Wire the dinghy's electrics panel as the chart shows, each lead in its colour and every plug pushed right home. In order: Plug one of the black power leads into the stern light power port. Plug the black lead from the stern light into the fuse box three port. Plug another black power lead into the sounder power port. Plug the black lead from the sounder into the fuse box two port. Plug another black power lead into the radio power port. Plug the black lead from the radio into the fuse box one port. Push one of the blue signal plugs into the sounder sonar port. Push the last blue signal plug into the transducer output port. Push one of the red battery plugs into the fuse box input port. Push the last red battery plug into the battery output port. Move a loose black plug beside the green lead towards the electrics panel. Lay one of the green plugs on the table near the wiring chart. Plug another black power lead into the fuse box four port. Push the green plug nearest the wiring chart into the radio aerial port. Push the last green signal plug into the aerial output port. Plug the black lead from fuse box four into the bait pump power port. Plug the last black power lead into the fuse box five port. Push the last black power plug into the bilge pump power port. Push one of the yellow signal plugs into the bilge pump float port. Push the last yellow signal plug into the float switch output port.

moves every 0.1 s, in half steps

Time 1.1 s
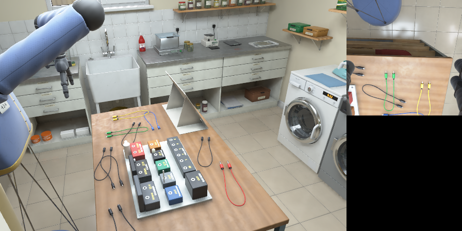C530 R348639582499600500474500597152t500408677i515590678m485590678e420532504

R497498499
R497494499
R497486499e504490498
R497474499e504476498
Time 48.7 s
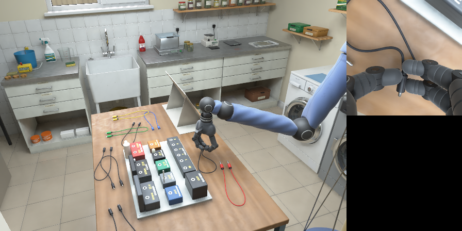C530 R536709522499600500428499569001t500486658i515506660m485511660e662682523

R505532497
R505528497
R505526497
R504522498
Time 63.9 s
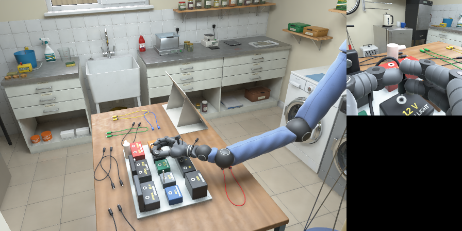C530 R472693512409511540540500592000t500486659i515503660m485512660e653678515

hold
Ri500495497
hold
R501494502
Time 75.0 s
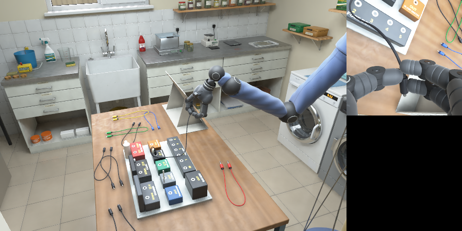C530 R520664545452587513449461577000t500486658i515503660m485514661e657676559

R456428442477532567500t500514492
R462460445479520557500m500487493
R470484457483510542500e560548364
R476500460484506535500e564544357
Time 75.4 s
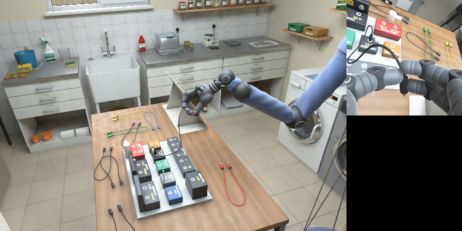C530 R511653535424564511479460589000t500487659i515503660m485514660e665682546

R475506463484506535500e563534382
R475522463478504537500e570528401
R473540462473500540500i500489493e576524432
R475560463470498539500e575520448
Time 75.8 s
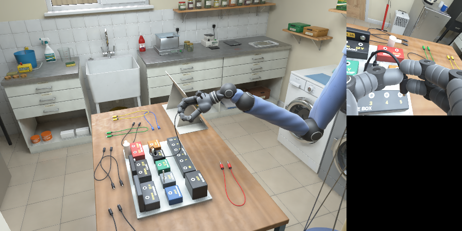C530 R504657527410544505492472596000t500487659i515503660m485514660e679688527

R482576469468494536500e567514458
R489590474468492531500e557512472
R493598481472492525500
R493596486477492518500
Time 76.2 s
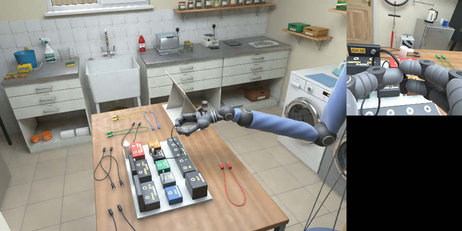C530 R500675521403523494492492599000t500487659i515502660m485513660e690690520

R493578490484492512500
R493564495489496505500t500513492i500490494m500488494
R495550494i500491494
R497536495t500509494i500493495m500491496
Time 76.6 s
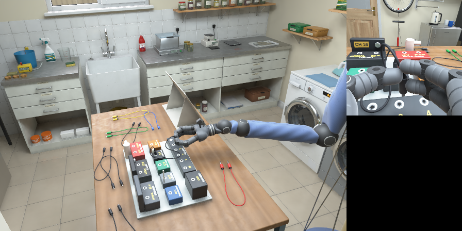C530 R497690520402517489489500599000t500486659i515503660m485513660e691691520

R501516497t500507496i500495497m500493498
hold
Rm500493497
Rt500508495
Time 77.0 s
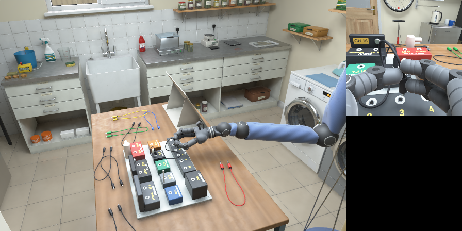C530 R497692520402517489489500599000t500486660i515503661m485513661e691691519

Rt500509494i500494496
Rt500508495
hold
hold
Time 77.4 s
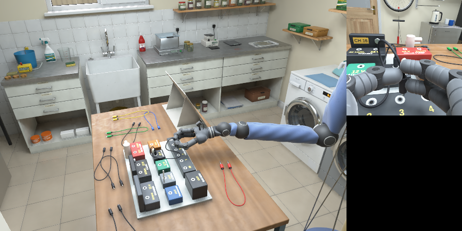C530 R497692520402518489489500599000t500486660i515503661m485513661e691691519

hold
hold
R504500498496500506500
R507504496494500510500
R510508497492500511500t500509494
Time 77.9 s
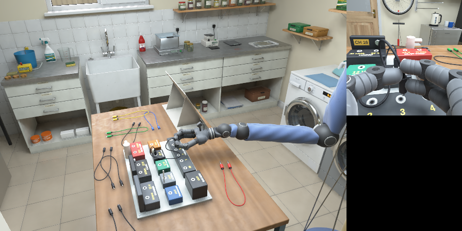C530 R498693520402514489489502599000t500486660i515503661m485513661e692691519

R508506498493500512500t500508495
R501508497495500509500
R496508497
R499506498
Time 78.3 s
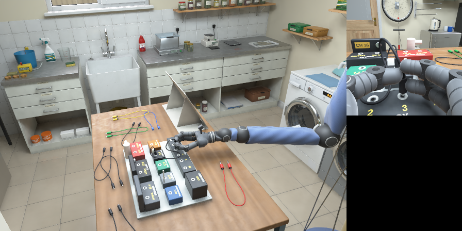C530 R498695519401508489489505599000t500486660i515503661m485512660e693691518

R502508499499500498500
R503510501501500497500t500509494m500493497
R503512501503500496500t500510493i500493495m500492496
R502516499500500496500t500512493i500492495m500491496
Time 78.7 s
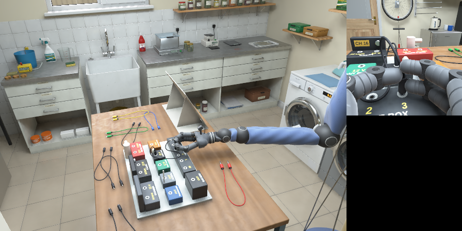C530 R498696520401509489489505599000t500486660i515503661m485512660e692691518

R502518499500500496500t500513492i500491494m500490495
R504516498t500514491i500490493m500489494
Rt500516490i500489493m500488494
hold
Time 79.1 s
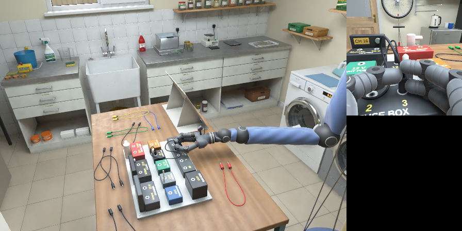C530 R498698520401510489489506599000t500486660i515503660m485512660e692691518

hold
R502504499t500514491i500491494m500489494
R503500501t500506495i500501497m500496497
Rt500496499i500512499m500504499
R504496500t500493500i500516500m500507500
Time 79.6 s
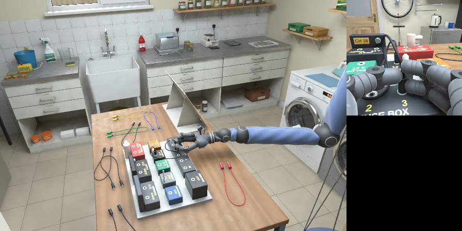C530 R497697520401511489489506599002t500485659i515506659m485512659e692691518

R521482501t500493501i500516501m500508501
R538464504t500494500i500509501
R544450503t500498499i500503500m500502500
R539442503t500500499
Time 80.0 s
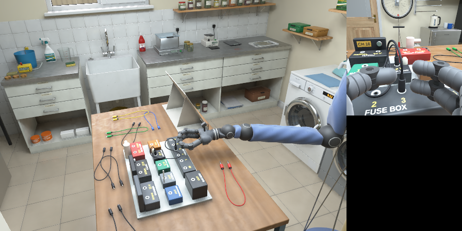C530 R504691521401511489489506599020t500478659i515520660m485520660e698692518

R534438506502500499500i500499500e521502512
R527432509505500497500t500501500
R520416514510500493500
R519400520514500487500
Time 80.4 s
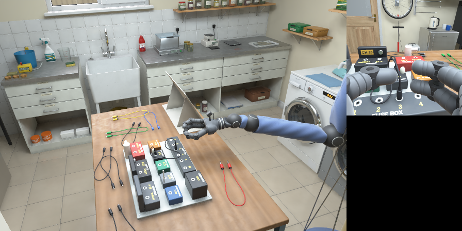C530 R510676523402515489490502599018t500479659i515520660m485520660e702692520

R519398524517500480500
R520406528519500475500
R524416540523500469500
R532428551526502463500
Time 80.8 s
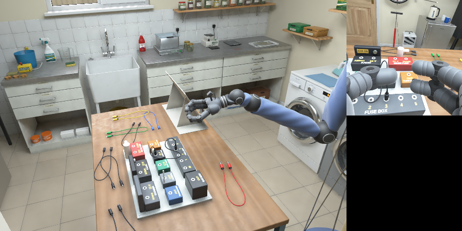C530 R514657530406534493489489599018t500479659i515519660m485520660e693691529

R541442569530504456500
R550456584532504451500
R559472598533504448500
R565488602532504451500
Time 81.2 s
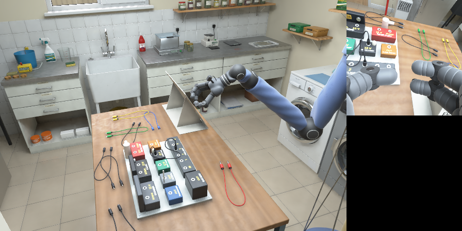C530 R526648549423563507485471595018t500479659i515519660m485520660e674687527

R566496599529502459500
R568496607527502469500
R570498611527502478500e493498541
R570498611527500487500
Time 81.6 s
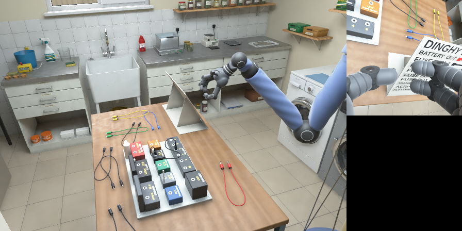C530 R541648572438575522478457587018t500479659i515519660m485520660e667684521

R565496606524500490500
R564496598522502491500
R553494581519502493500
R540496563515502495500e519506548
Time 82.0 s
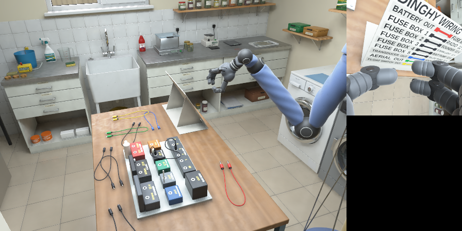C530 R554648594442574534475444579018t500479659i515519660m485520660e673686532

R522496531e508502530
hold
hold
R504498498502500499500
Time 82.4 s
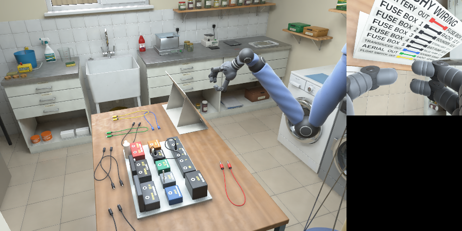C530 R557648599444574537475442578018t500479659i515519660m485520660e674686534

B501500501
B505501508
B512502520
R497498495 B520503534
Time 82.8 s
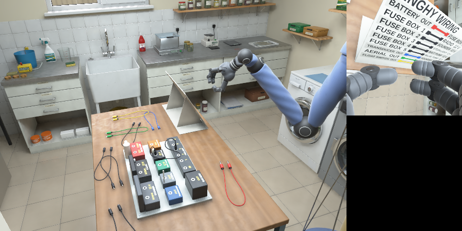C530 R552648593442574535472442576018t500479659i515519660m485520660e670687532

B527505546
B534507557
B538508565
B541509570
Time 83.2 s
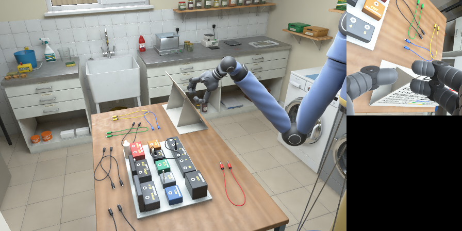C530 R519648554438574525460442571018t500479659i515519660m485520660e648686515

B543510572
R506494499 B542509571
B539508566
B535507559
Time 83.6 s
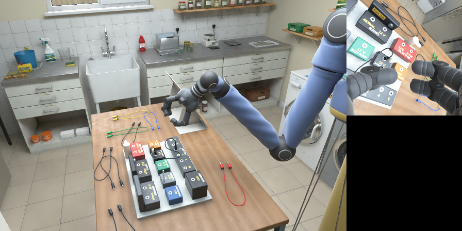C530 R489648498434574512446442560018t500479659i515519660m485520660e623687487

B530506549
B522504537
B514503523
B506501509
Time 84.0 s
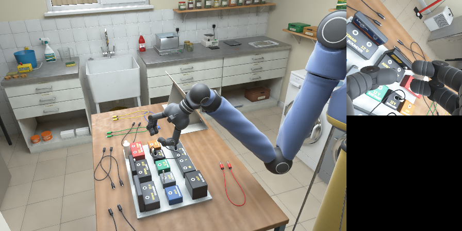C530 R478648465433574504439442554018t500479659i515519660m485520660e613687469

hold
hold
hold
hold
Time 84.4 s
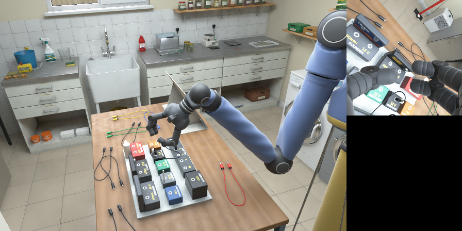C530 R479648465433574503439442554018t500479659i515519660m485520660e612687469

R482514486505496496500t500496500i500504500m500504500
R463532480509490491500
R445548474514480482500
R434560465519472475500
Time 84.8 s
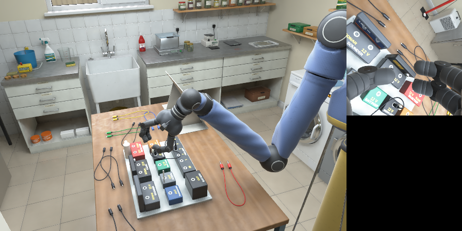C530 R471655461438579503430444544025t500475659i515523660m485523660e606684469

R428562457522464472500e420462441
R429562459523460469500
R433560459519458466500
R436558465517456467500
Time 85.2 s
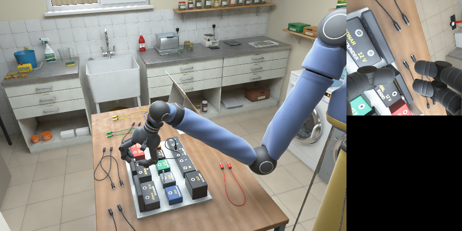C530 R454671452459591502410459513026t500475659i515523660m485523660e588675457

R439554466515456468500
R439554467514456469500
R437554466509456469500
R435554467505460473500
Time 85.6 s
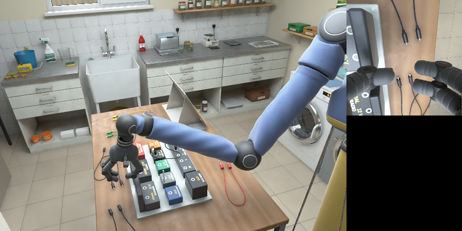C530 R440685445483599501404484477026t500475659i515523660m485523660e568662452

R436552465502462477500
R442548468501468479500
R455536475498478487500
R468526485497486495500e440444536
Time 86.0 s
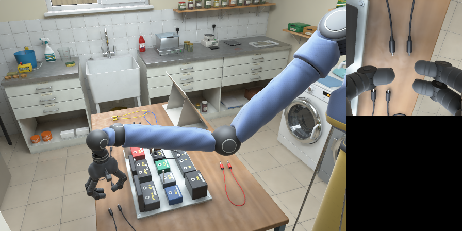C530 R427697438500600501411500454026t500475659i515523660m485523660e549646457

R487510491
R499498498
hold
hold
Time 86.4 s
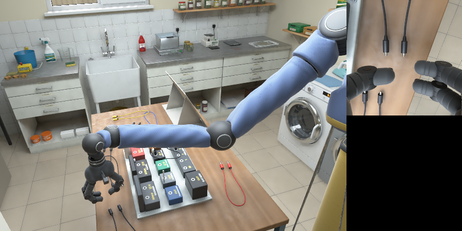C530 R425699437500600500412500452026t500475659i515523660m485523660e546643459

R504496498500500500500
hold
R507506492500498500500
R514522480500496500500
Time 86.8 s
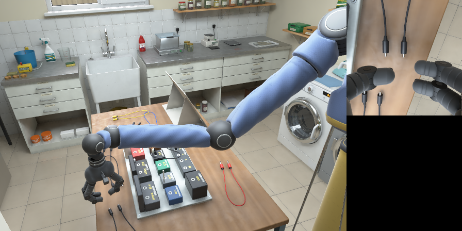C530 R425700436500600500413500452026t500475659i515523660m485523660e546643459

R520538468500494500500
R522544463498494501500
R518540469498494501500
R514532482
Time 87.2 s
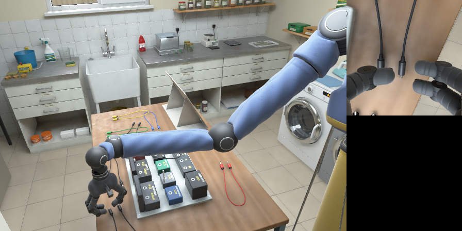C530 R429710429501600500415500448026t500475659i515523660m485523660e548646460

R508524494
R507520496
R503514496
R497510495
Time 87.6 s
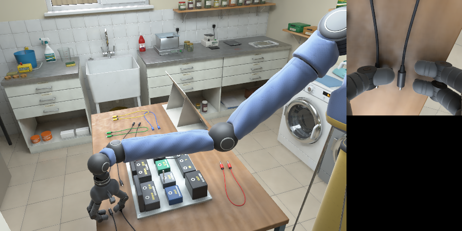C530 R429715428501600500415500447026t500475659i515523660m485523660e549646462

R492506493
R489504492
R491504491
R493510490
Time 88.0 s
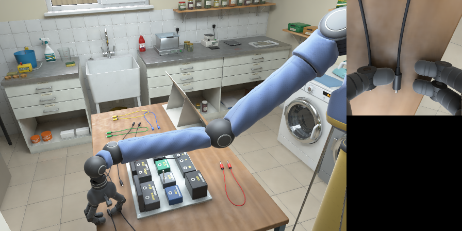C530 R427717426501600500415501447026t500475658i515523660m485523660e545642463

R495510494499498503500
hold
Rt500500501
hold
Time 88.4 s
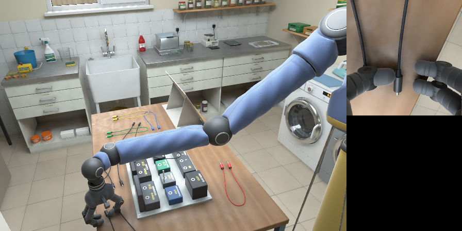C530 R425718425501600501415502447025t500476657i515523660m485523660e543640463

Rt500499502
Rt500498502
R507506501
Rt500504501i500495500m500495500
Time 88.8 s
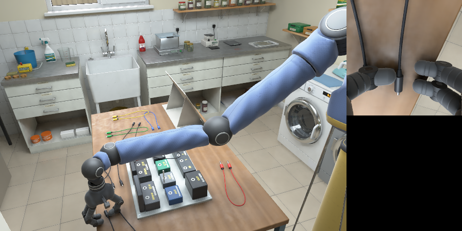C530 R425717425501600500415501447024t500477658i515523660m485523660e543640463

hold
Rt500504501i500495500m500495500
Rt500503500i500495500m500495500
Ri500496500m500496500
